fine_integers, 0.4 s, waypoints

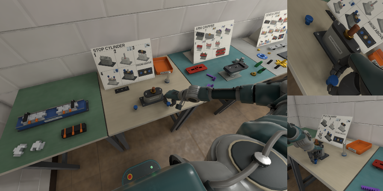R 421 -321 31, 0 -1 -100, 89 45 0, 21, tips 15 28 124, 24 63 125, 6 65 125, -10 43 56, -22 42 51. Base. Head -20 55. Camera 119 -30 674, 54 -19 -82, -34 -94 0
42123,-32078,3078,16478,26719,-84,2126,1534,2791,12439,2398,6345,12503,588,6489,12527,-995,4286,5579,-2182,4182,5051,0,0,0,-3502,9583

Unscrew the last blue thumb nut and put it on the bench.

42117,-32166,2958,16480,26725,-121,3965,1528,1620,12443,2400,7586,12507,590,7616,12523,-995,4186,5779,-2082,3882,5351,-1,-6,0,-3500,9583
